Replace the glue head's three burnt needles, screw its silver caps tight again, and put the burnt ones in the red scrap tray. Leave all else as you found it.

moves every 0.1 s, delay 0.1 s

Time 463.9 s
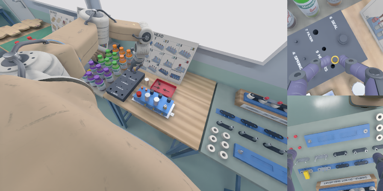C556 R654576237500600500427500569126t500426646i500574647e598492221 L483624393476591535583500556009t500513646i500487647e455541353 E544555

Re503504500 L511484483e514479499
Re502506499 L513489479e516484498
L515490477e518485497
L515495474e520487496
L517496472e524486494
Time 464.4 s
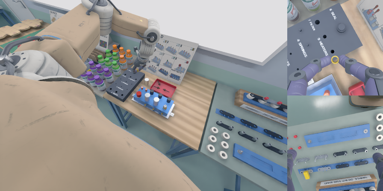C556 R654577237500600500427500569126t500426646i500574647e598493221 L491619383476591535583500556009t500513646i500487647e462531353 E544555

L517498471e525486493
L518497470e528485491
L518498470e530485489
L518499470e530487487
L518498470e529490486
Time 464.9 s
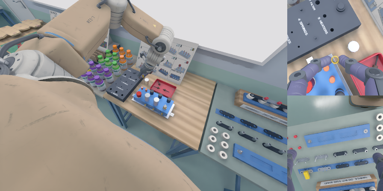C556 R654577237500600500427500569126t500426646i500574647e598493221 L499619370476590535582500557009t500513646i500487647e473525349 E544555

L518499470e529491485
L519500469e529495484
L520501470e529496483
L519501469e528496481
L519499469e526497481
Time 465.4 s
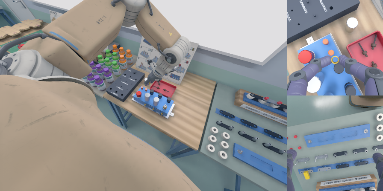C556 R654577237500600500427500569126t500426646i500574647e598493221 L510619355476590535582500557009t500513646i500487647e487521342 E544555

L517499471e522502483
L518498472e522499481
L517499473e522496478
L517498474e521498478
L516499475e518502481
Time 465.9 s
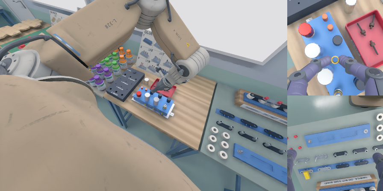C556 R654576237500600500427500569126t500426646i500574647e598492221 L519618341476590535583500556009t500513646i500487647e500518332 E544555

L516499475
L514500476
L513499477
L512500480500500499500
L512501481
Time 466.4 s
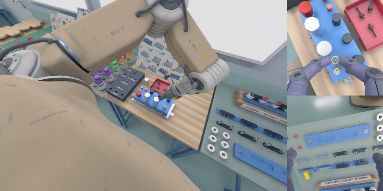C556 R654576237500600500427500569126t500426646i500574647e598492221 L528618329475590535582501557009t500513646i500487647e508520323 E544555

L509506485
L505511489
L501514495
L499513498
L499508499
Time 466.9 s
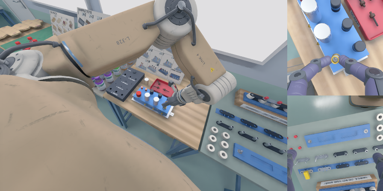C556 R654576237500600500427500569126t500426646i500574647e598492222 L532623324476590535582500557009t500513646i500487647e513524317 E544555

hold
hold
hold
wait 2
L497499501
L497499502
